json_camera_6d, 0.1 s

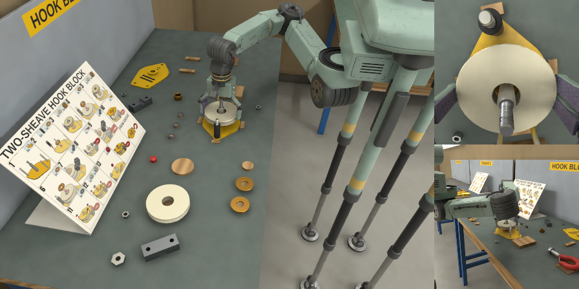R 14 -108 1166, 0 73 68, -93 -25 27, 117. Base. Camera 1603, 0 -73 -68
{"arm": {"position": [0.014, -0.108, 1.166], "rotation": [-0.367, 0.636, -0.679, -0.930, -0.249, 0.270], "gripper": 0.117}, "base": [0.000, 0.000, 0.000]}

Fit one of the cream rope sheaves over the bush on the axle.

{"arm": {"position": [0.014, -0.105, 1.169], "rotation": [-0.367, 0.637, -0.678, -0.930, -0.248, 0.271], "gripper": 0.104}, "base": [0.000, 0.000, 0.000]}
